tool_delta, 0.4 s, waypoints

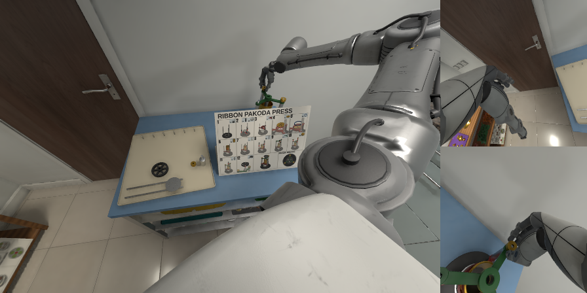R 248 417 765, 0 100 -2, -31 2 95, 19, tips 16 34 134, 26 69 135, 6 69 136, -11 45 63. L -560 176 175, 0 100 0, 57 0 -82, 104, tips 9 10 133, 25 -112 135, 7 -113 135, -11 -113 131. Base. Head -35 50. Camera 641, 0 77 63, 100 0 0

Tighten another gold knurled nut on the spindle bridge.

R501501500499500585485t501510497i499494499m500495498r500502497 L500500500 E500500
